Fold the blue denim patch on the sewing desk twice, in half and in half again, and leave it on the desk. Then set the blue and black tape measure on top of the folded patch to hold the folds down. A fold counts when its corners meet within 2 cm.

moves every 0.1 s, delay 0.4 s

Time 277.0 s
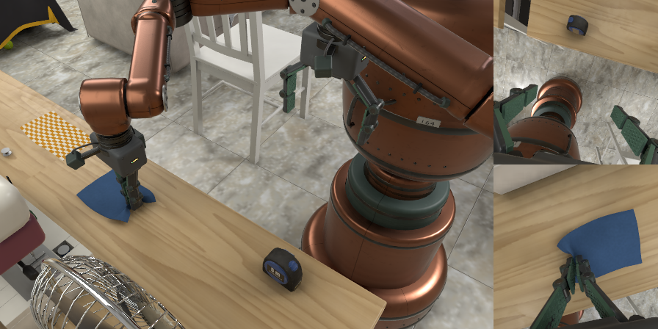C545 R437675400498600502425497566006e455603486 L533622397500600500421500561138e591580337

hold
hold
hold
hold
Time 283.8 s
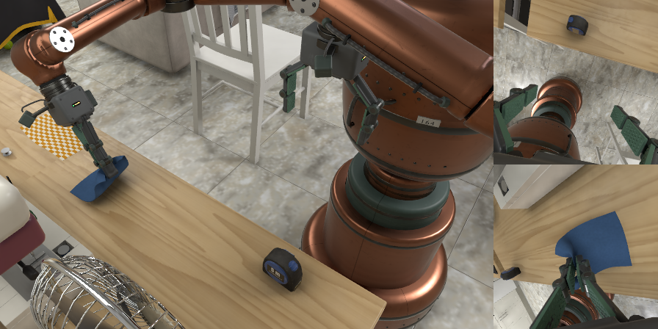C545 R421664413541583464437555555002e456602502 L533622397500600500421500561138e591580337

R492509506494500493500
R493509505494500493500
R494510505494500493500
R495510504494500493500
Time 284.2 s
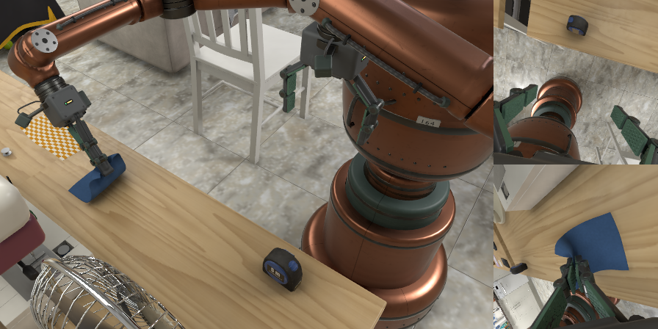C545 R418667416549576457443565550004e456606500 L533622397500600500421500561138e591580337

R496511504494500493500
R498511503495500494500
R500508501496500496500
hold
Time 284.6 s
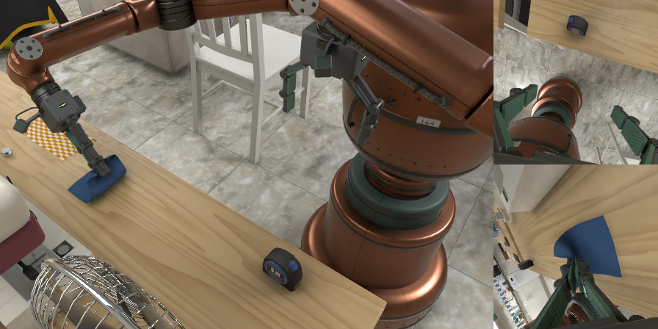C545 R416670418555568452449573545003e456611494 L533622397500600500421500561138e591580337

hold
hold
hold
hold
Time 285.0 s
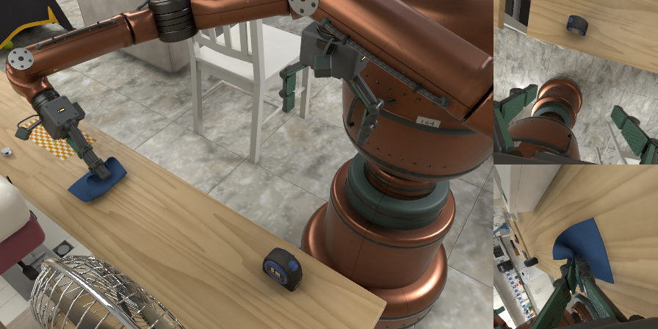C545 R415673419559562448453578541003e456614489 L533622397500600500421500561138e591580337

hold
hold
hold
hold
